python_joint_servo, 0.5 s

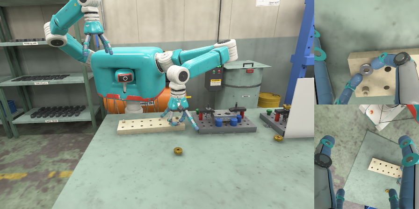R joints 121 20 -53 73 113 -115 -1, 352 40 320, 0 0 -100, 0 100 0, 126, tips 0 -73 123, 72 0 123, 0 72 123, -72 0 123. L joints 65 98 -67 123 -83 77 17, 363 414 22, 0 0 -100, 91 -40 0, 24, tips 0 18 111, 95 0 110, 0 -19 111, -93 0 111. Torso joints 357. Base. Camera 1062 601 395, -87 -35 -36, -36 93 -4
right.servo_j([2.114, 0.356, -0.920, 1.271, 1.964, -2.004, -0.017])
right.gripper.move(0.126)
right.move_thumb(0.000, -0.073, 0.123)
right.move_index(0.072, 0.000, 0.123)
right.move_middle(0.000, 0.072, 0.123)
right.move_ring(-0.072, 0.000, 0.123)
left.servo_j([1.140, 1.708, -1.171, 2.142, -1.451, 1.340, 0.291])
left.gripper.move(0.024)
left.move_thumb(0.000, 0.018, 0.111)
left.move_index(0.095, 0.000, 0.110)
left.move_middle(0.000, -0.019, 0.111)
left.move_ring(-0.093, 0.000, 0.111)
torso.move(0.357)
base.move(0.000, 0.000, 0.000)

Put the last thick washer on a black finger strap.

right.servo_j([2.114, 0.356, -0.921, 1.270, 1.964, -2.004, -0.017])
left.servo_j([1.138, 1.707, -1.173, 2.142, -1.454, 1.338, 0.291])
left.gripper.move(0.015)
left.move_thumb(0.000, 0.014, 0.110)
left.move_index(0.093, 0.000, 0.110)
left.move_middle(0.000, -0.012, 0.109)
